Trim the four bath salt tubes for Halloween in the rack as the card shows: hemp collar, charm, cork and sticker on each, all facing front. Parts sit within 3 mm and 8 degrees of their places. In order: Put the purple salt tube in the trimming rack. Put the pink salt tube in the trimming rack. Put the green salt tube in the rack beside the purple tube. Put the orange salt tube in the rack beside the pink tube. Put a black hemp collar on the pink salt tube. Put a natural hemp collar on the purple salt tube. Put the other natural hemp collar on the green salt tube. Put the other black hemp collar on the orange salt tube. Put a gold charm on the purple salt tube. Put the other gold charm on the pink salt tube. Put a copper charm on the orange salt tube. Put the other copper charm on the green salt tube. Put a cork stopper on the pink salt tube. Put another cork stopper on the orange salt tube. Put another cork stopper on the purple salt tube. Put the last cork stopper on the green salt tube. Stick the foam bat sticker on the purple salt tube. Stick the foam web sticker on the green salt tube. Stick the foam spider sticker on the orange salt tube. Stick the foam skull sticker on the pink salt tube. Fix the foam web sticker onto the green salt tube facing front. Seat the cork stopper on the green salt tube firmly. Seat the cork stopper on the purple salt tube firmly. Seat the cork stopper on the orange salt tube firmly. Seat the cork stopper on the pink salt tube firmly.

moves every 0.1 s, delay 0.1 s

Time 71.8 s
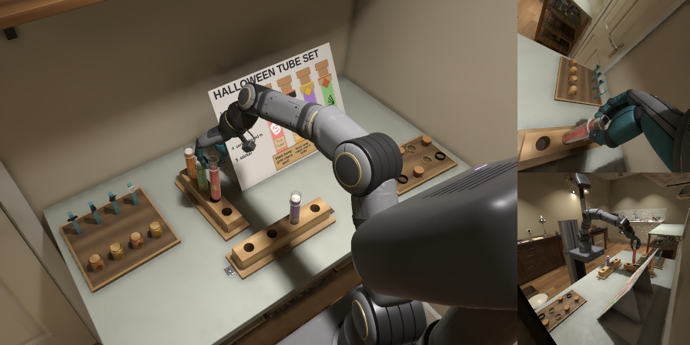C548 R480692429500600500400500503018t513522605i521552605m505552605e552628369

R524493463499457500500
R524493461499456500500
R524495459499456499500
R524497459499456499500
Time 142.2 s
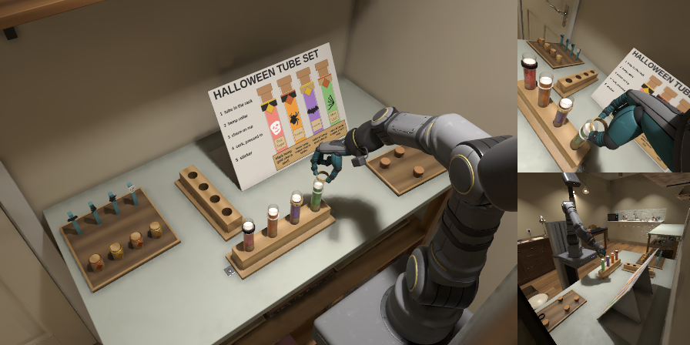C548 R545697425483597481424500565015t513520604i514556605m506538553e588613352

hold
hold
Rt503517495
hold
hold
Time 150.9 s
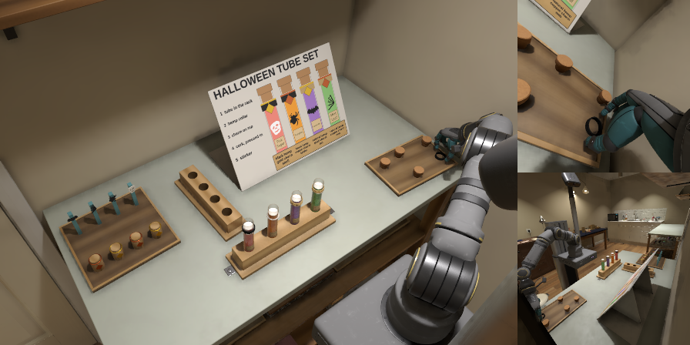C548 R647736483500600500472500596028t513511604i513567606m506537562e620653400

hold
hold
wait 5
R499499500t500505500i500495500
hold
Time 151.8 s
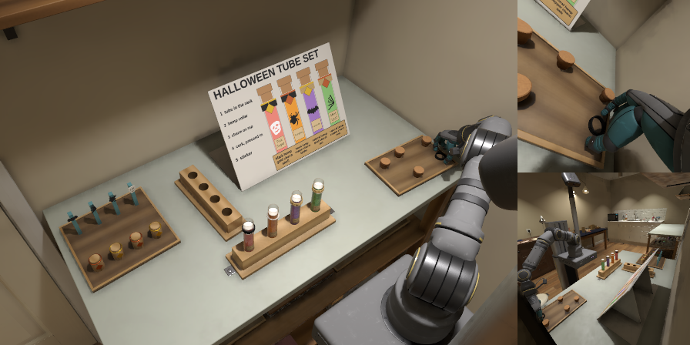C548 R647737483500600500472500596028t513511604i513567606m506537562e620654400

Rt500505500i500495500
Rt500504500i500494500
Rt500504500i500494500
Rt500504500i500494500
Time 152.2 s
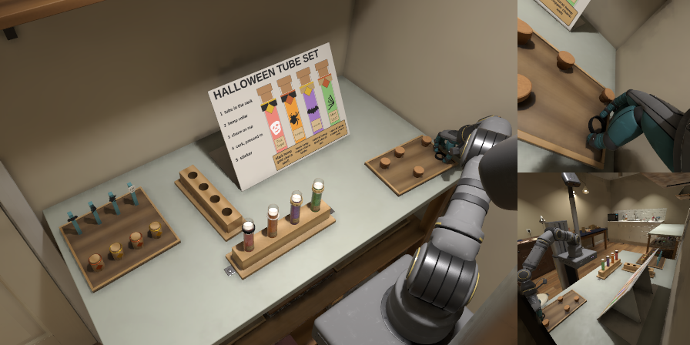C548 R647737483500600500472500596021t513516605i513562606m506537562e620654400

Rt500504500i500494500
Ri500495499
Rt500510498i501489497m500500498
Rt501517495i502483494m500500497
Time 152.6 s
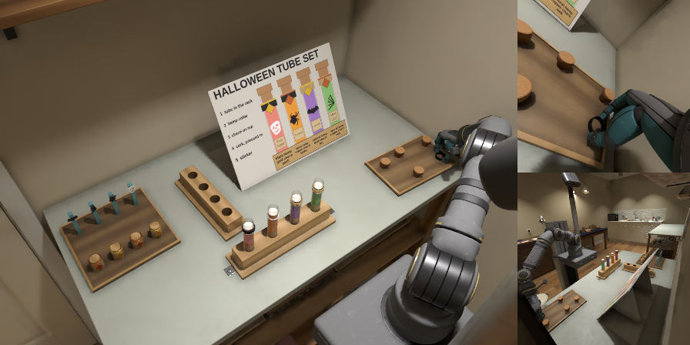C548 R647737483500600500472500596017t513518605i513558606m506537562e620654400

R500495500t502519495i503483494
R500484500t502520494i503482494m500500497
R493476496500498500500m500500497
R481472490500494500500t501519495
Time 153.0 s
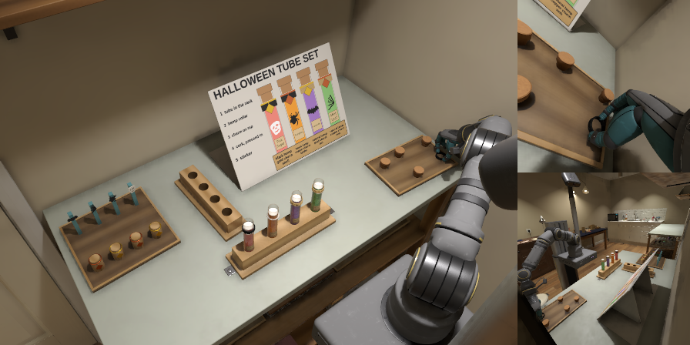C548 R647736483500600500472500596015t513519604i513556605m506537559e620653400

R465473480500489500500m500500497
R451473470500485500500
R440473463499482500500
R434471461499481500500m500500498
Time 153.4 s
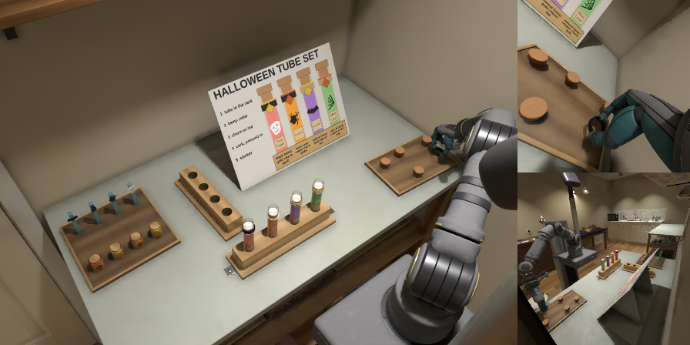C548 R641729480500600501466499594015t513519604i513556605m506537556e617643396

R431471460499480500500
R430472461499479500500
R432474460499479500500m500501499
R434474460499479500500
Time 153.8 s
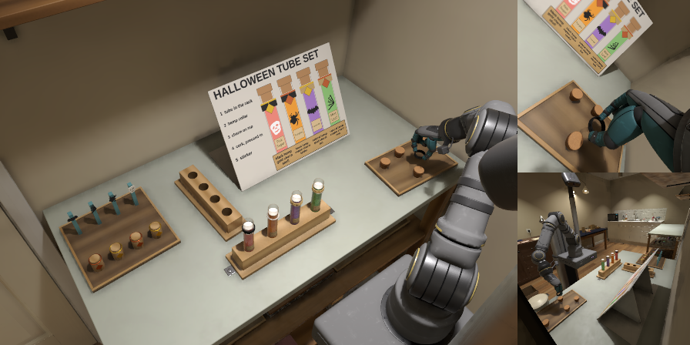C548 R620719467500600501447500585015t513519604i513556605m506537554e610630386

R435475459499479501500
R435476459499479501500
R434477459499479501500
R433476459499480500500
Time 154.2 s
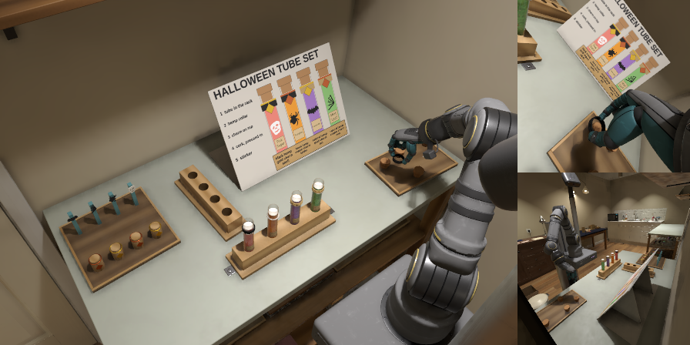C548 R600712455500600500430500571015t513519604i513556605m506538553e602621376

R432477458499480500500
R432479458499480500500
R434480459500479500500
R436478459500479501500
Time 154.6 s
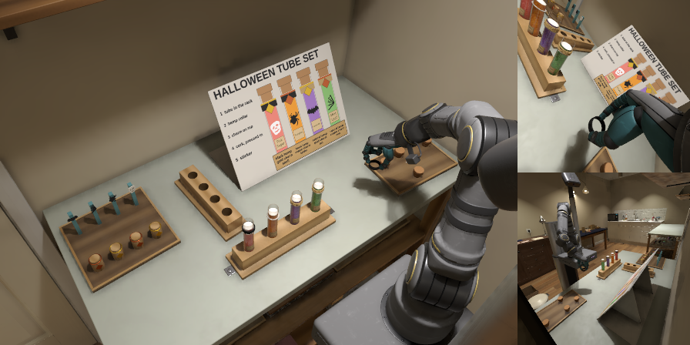C548 R580705442501600500417500556015t513519604i513556605m506538553e595616365

R436477460499479501500
R435478461499480501500
R432481462499480500500
R429485462499480500500
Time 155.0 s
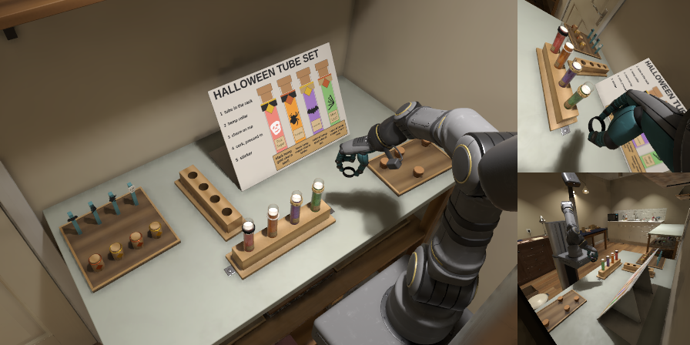C548 R561698430500600500407500537015t513519604i513556605m506538553e590614355

R427487461500480500500
R426488460500480501500
R429490460500480501500
R433495460499480501500
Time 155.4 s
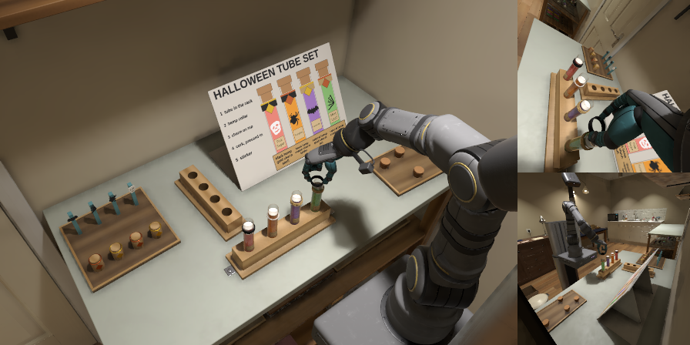C548 R539694418501600500401501516015t513519604i513556605m506538553e587613349

R443503464499482501500
R455512472499484501500
R470516481500489501500
hold
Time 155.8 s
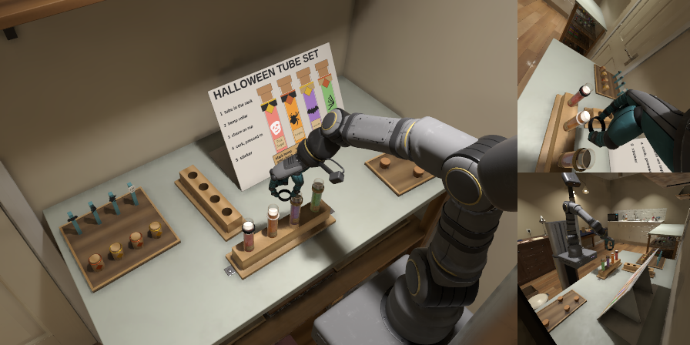C548 R522693407500600500400500499015t513519604i513556605m506538553e586614351

R493507496
R498502499500499500500
hold
hold
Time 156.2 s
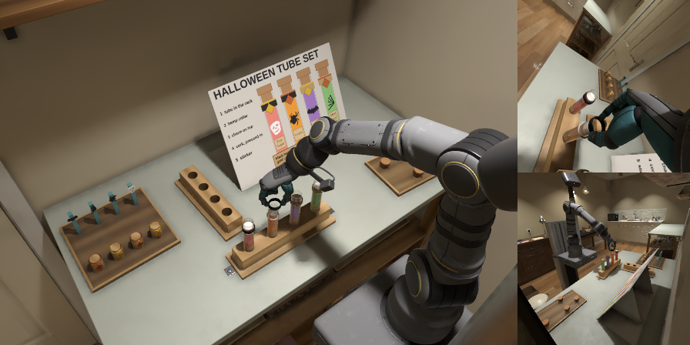C548 R516697404500600500400500491015t513519604i513556605m506538553e585614354

hold
R500501501500500501500
R500503500499500503500
R499505500
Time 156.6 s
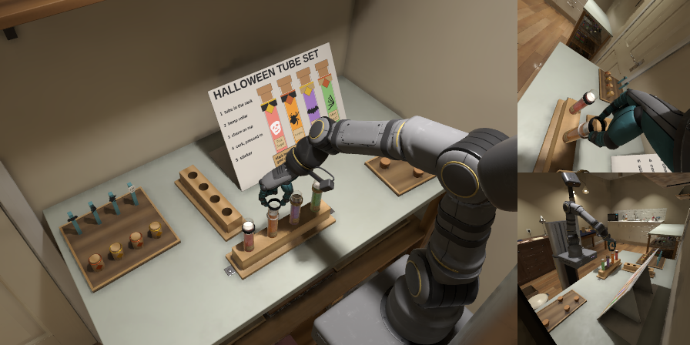C548 R516697404500600500400500491015t513519604i513556605m506538553e585614355

R499506500498500503500
R499506500
R499506500
R499506500
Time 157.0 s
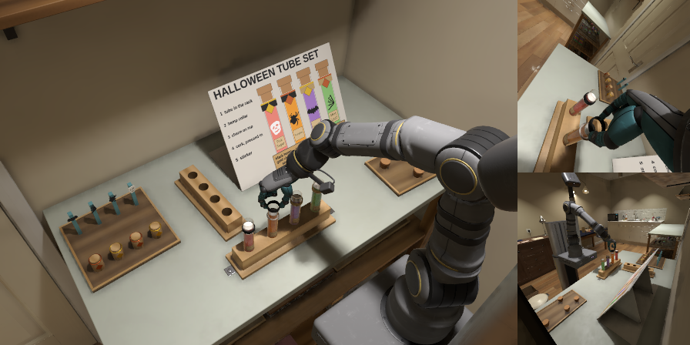C548 R516699403497600499400497491015t513519604i513556605m506538553e585614356

R499506500
R499507500
R500507500
R500507501
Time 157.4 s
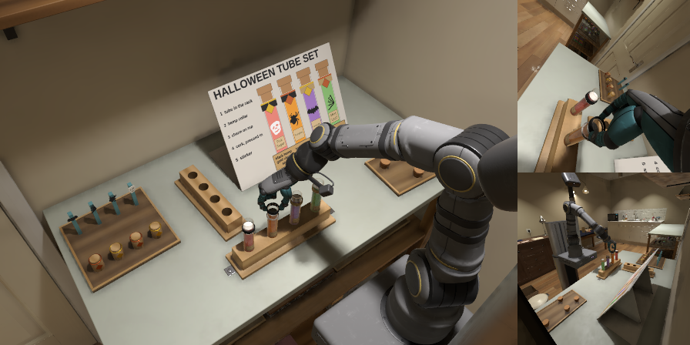C548 R516701403497600498400497491015t513519604i513556605m506538553e585614357

R500507501
R499507501
R499507501
R499507501
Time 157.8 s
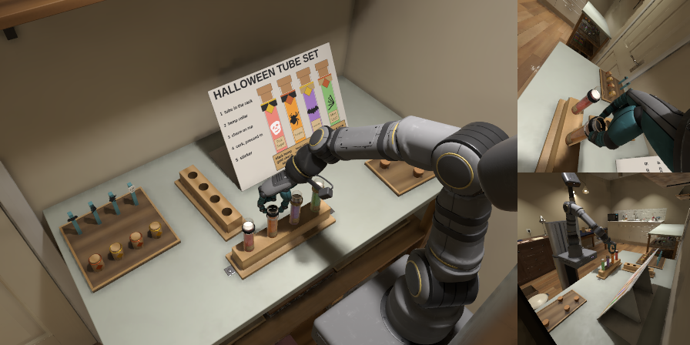C548 R515703403497600498400497491015t513519604i513556605m506538553e585614359

R500507501
R500506501
hold
hold
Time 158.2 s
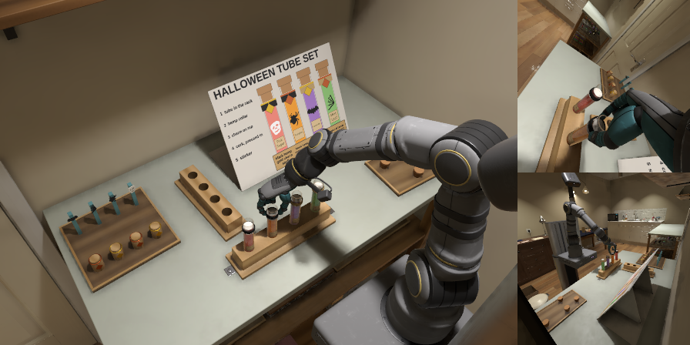C548 R515705403497600498400497491015t513519604i513556605m506538553e584615361

hold
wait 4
R501500501
hold
hold
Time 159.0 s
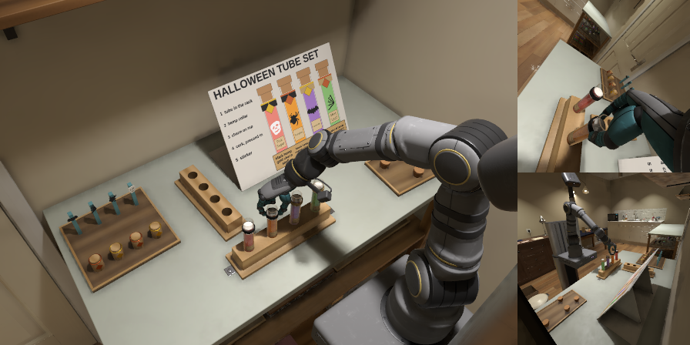C548 R515706403497600498400497491015t513519604i513556605m506538553e584615361

hold
Rt501515496i502486496
Rt500505499i500495499
Rt500499500i500501500
Rt500499500i500501500
Rt500498500i500502500
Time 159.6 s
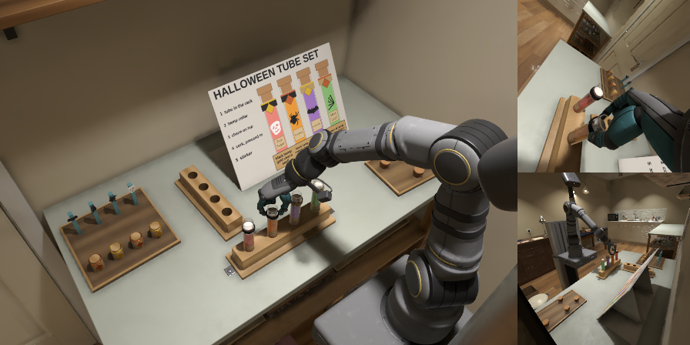C548 R515706403497600498400497491018t513518604i512558606m506538553e584615361

Rt500498500i500502500
Rt500495500i500506500m500500501
Rt500493500i500509500m500499505
Rt500495500i500507500m500498506
Rm500499506
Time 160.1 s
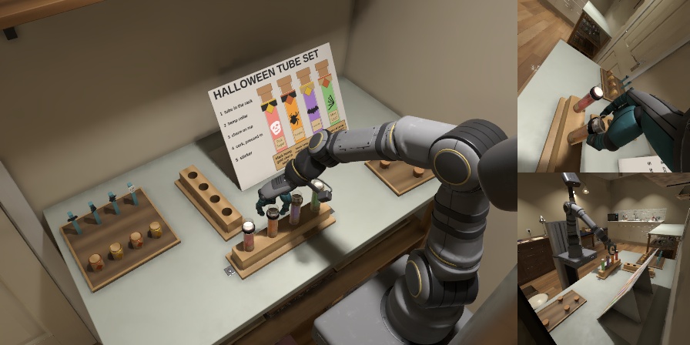C548 R515706403497600498400497491025t512513604i512563606m506538554e584615361

Rm500500505
hold
hold
hold
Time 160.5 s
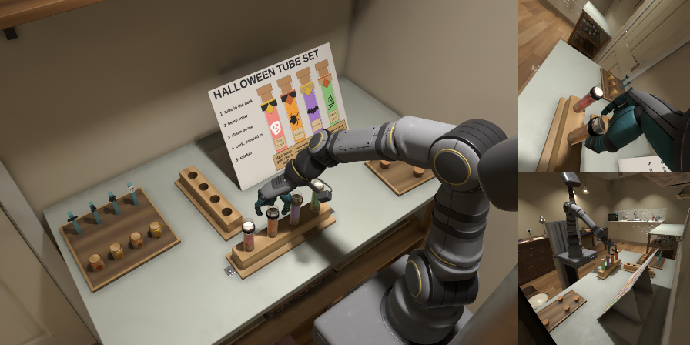C548 R515706403497600498400497491029t512511604i512567606m506537561e584615361

R500498501
R500488500
R498476501
R491465508
R482461517501499499500m499500501
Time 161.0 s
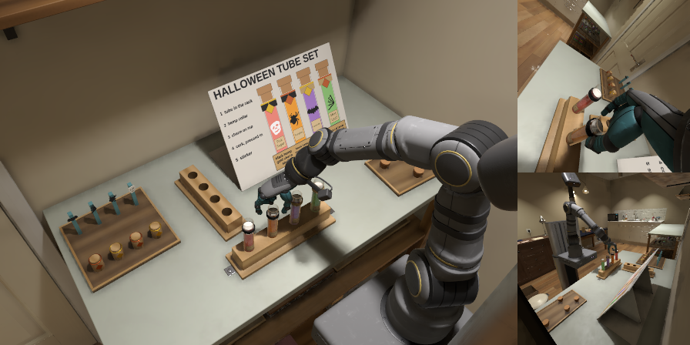C548 R515703403497600498400497491029t512511604i512567606m506537562e584615359

R470462530
R460466540501498498500
R453471547
R451476548501498498500e480525556
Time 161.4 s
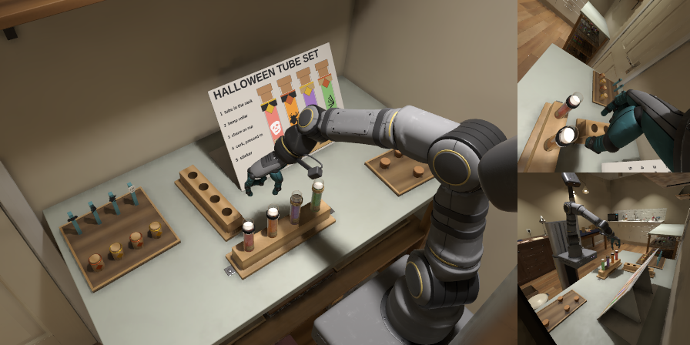C548 R508692410498600499401498490029t512510604i512567606m505537562e583615363

R456484543e478526549
R464491534
R476497523
R487499512
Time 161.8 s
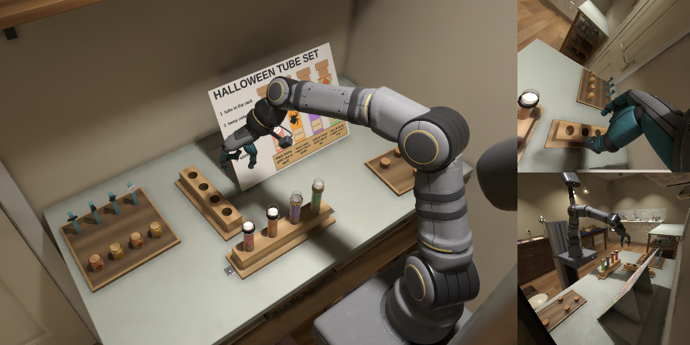C548 R494686423500600499401500488029t512510604i512567606m505537563e577623378

hold
hold
hold
hold
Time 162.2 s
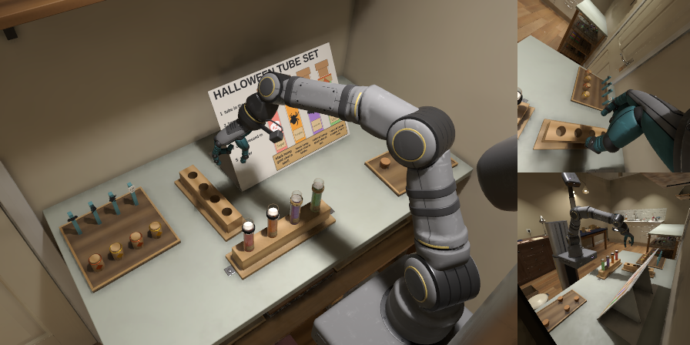C548 R491686426500600500401500488029t512510604i512567606m505537563e575625381

Ri500502500
Rt500495501i502507501m500501510
Rt500488501i504511501m499512529
Rt500482499i505517499m500531539
Rt500484498i505516498m501549533
Ri504511498m501539516
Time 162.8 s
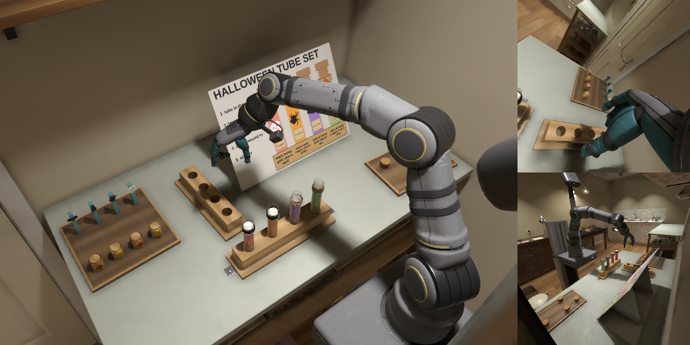C548 R491686426500600500401500488057t512497605i517581606m504553597e575625381

Rm501527503
Rm500512499
hold
hold
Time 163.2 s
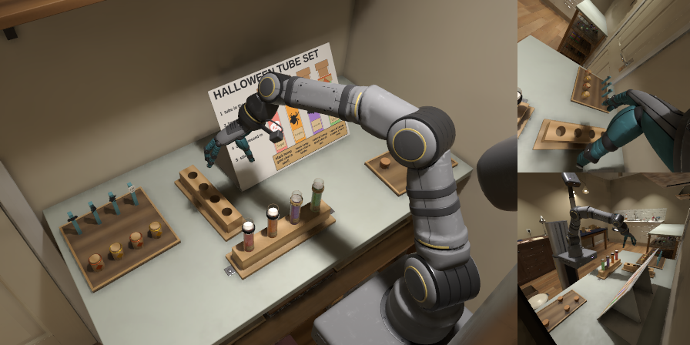C548 R491686426500600500401500488081t512490603i520589604m505588605e575625381

B500503500
B500513500
B501529500
B501544499
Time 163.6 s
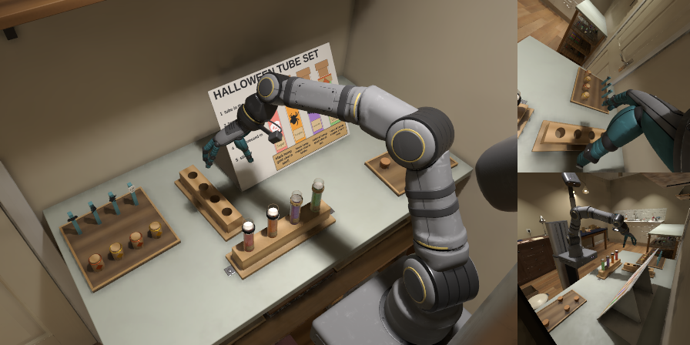C548 R489685425500600500401499488081t512490603i520589604m505590605e573625380

B501555499
B501562499
B501565499
B501564499
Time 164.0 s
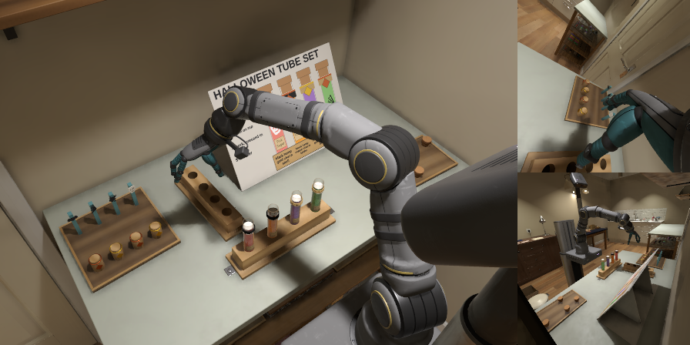C548 R471685412500600500401500488081t512490603i520589604m505590605e557625369

B501557499
B501547499
B501533499
B500518500
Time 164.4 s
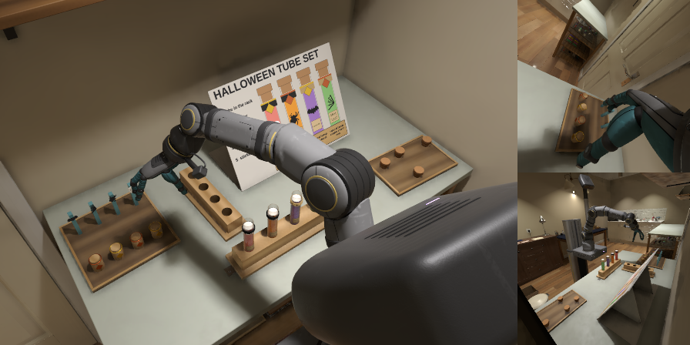C548 R454686401500600500401500489081t512490603i520589604m505590605e538625357

hold
hold
hold
hold
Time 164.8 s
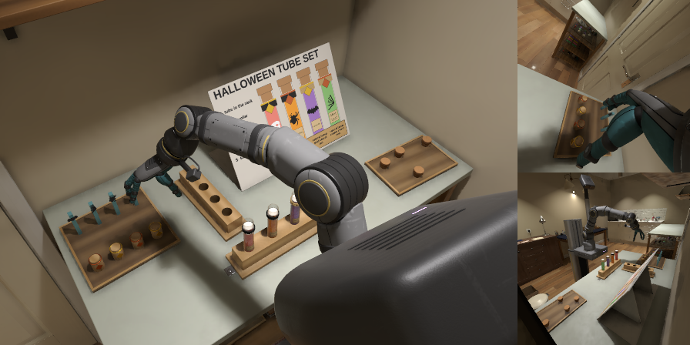C548 R451685399500600500401500489081t512490603i520589604m505590605e534625354

hold
hold
R499509507t500504501i500499500m500499500
R496521513t500510501i500494501m500493500
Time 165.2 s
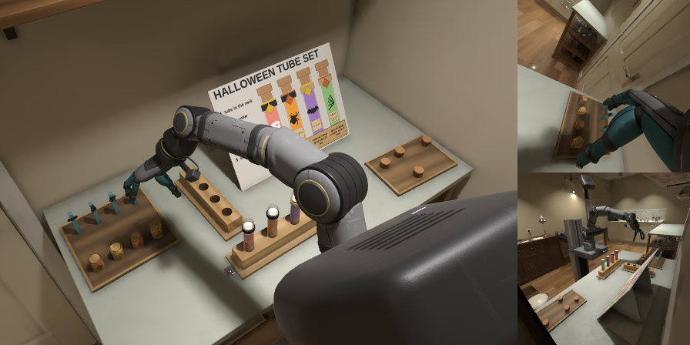C548 R451686399500600500401500489081t512490603i520589604m505590605e534625354

R493537520t500515501i500488501m500488500
R491549523t500513500i500486500m500488500
R490558524t500511500i500488500m500488500
R489562522t500505500i500490500m500488500
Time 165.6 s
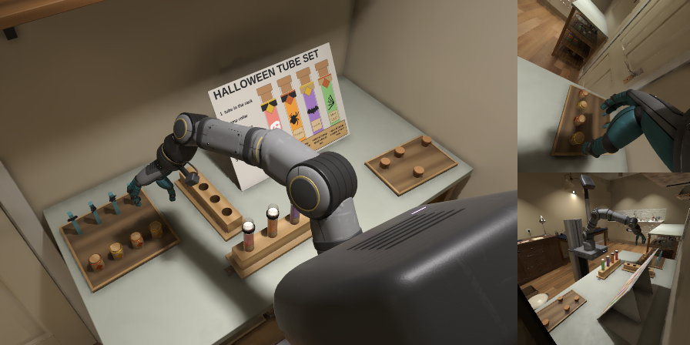C548 R449696404500600500401500489060t512505605i520576605m505578605e532629359

R489562519t500505500i500494500m500495500
R489560515500499500500m500495500
R489552510t500504500i500499500m501500500
R490543506t501510499i500497500m500496499
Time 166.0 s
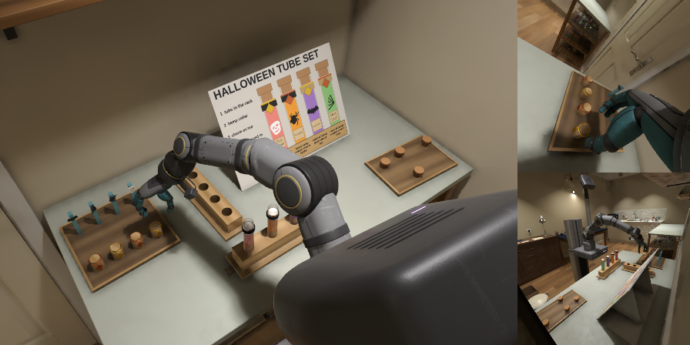C548 R446712410500600499401500488047t512510605i520569605m505570605e527640367

R493528503t500501500i500499500m500499500
Rm500499500
R499506501
hold
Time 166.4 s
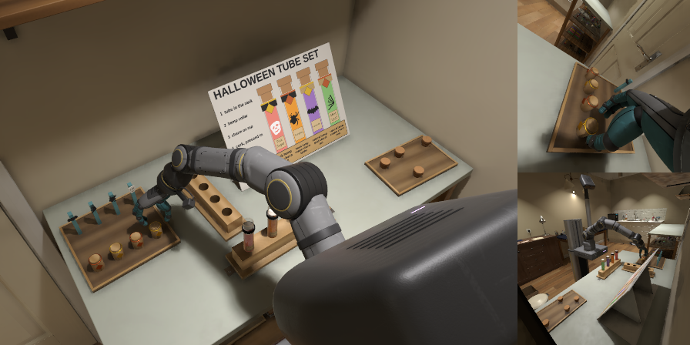C548 R443724411500600499401500488042t513513604i520567605m505568605e524647371

hold
Rt500499500
R500500500
R497505500
R494511500
R494517499
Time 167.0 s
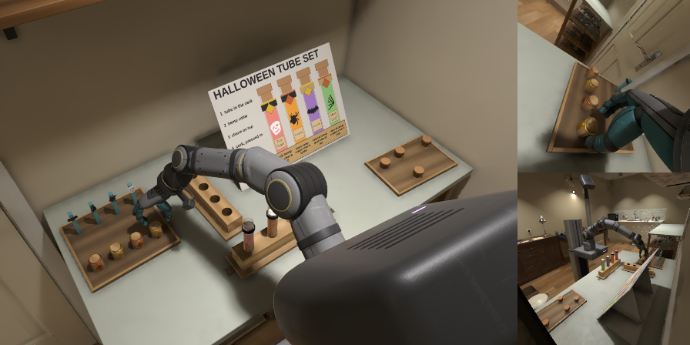C548 R443724411500600500401500488044t512511604i520567605m505568605e524647371

R496520499
R498516499501500500500
hold
hold
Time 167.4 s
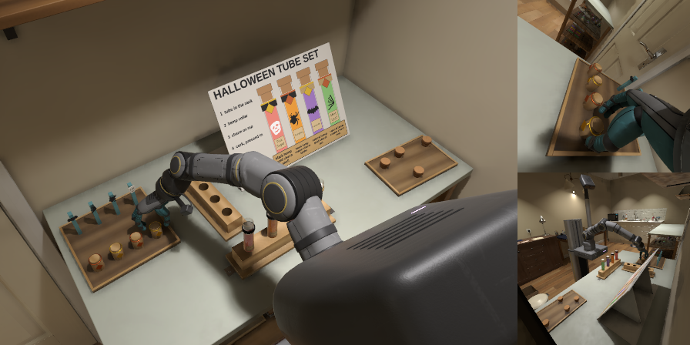C548 R441730411500600499401500488044t512511604i520567605m505568605e522651372

hold
hold
hold
R500499501t500505500i500495500m500495500
R499499502
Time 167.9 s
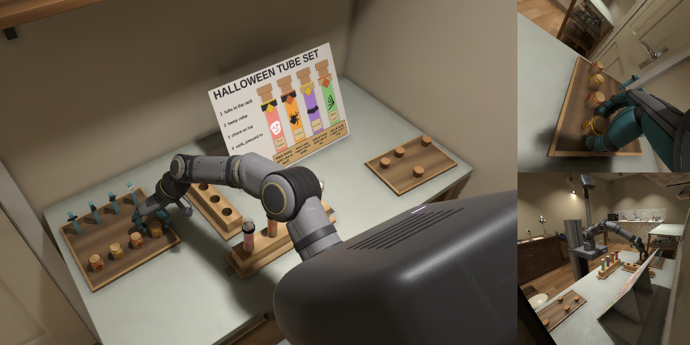C548 R441731411500600500401500488044t512511604i520567605m505568605e522651372

Rm500495500
Rt500504500i500495500m500495500
Rt500504500i500495500m500495500
Rt500504500m500495500
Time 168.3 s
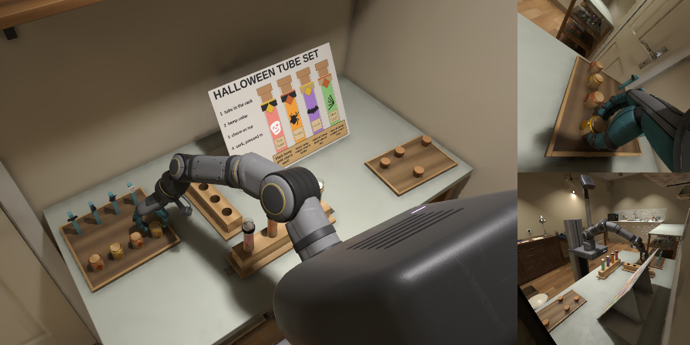C548 R441730411500600500401500488032t513517605i520561605m505562605e522651372

Rt500504500i500495500m500495500
Rt500499500i501500500m500495500
Rt500501500m500499500
Rt501505499i500499500
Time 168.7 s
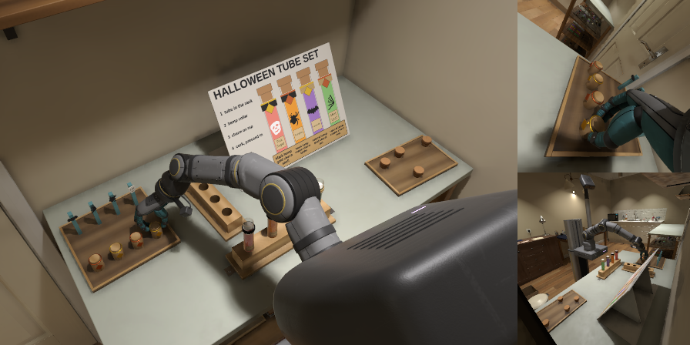C548 R441730411500600500401500488027t512518605i520558606m505557605e522651372

Rt501507499
Ri499497500m500499500
Rm500498499
hold
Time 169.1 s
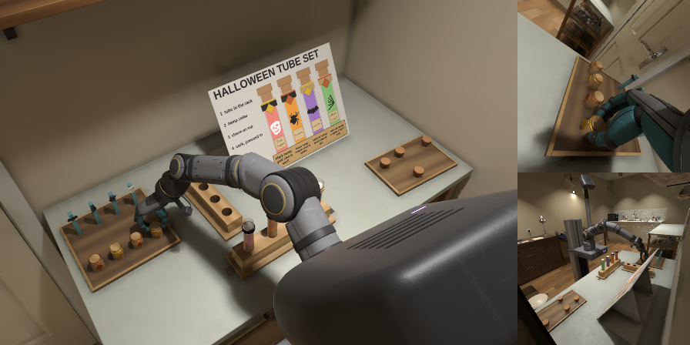C548 R441730412500600500401500488027t513519605i520559606m505558605e522651372

R500499499i500497499
hold
hold
hold
R501494500
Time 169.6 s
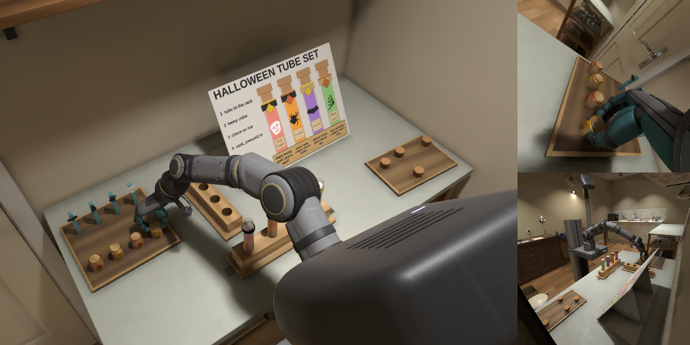C548 R441730411500600500401500488026t513519605i520558605m505558605e522651372

R501489500
R502483500
R502481500
R503479500
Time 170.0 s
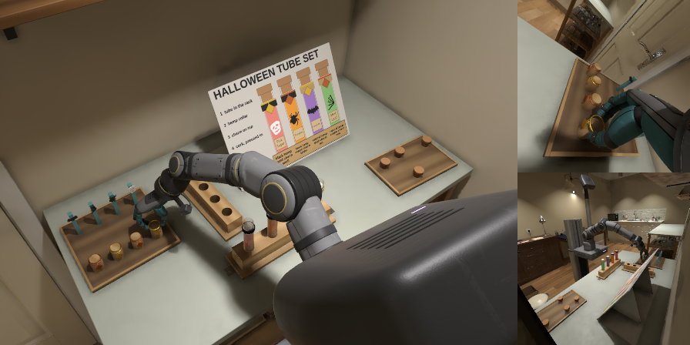C548 R441727411500600500401500488026t513519605i520558605m505557605e522650372

R505479501499501500500
R515478501497501500500
R528478502495501500500
R544474503493500500500
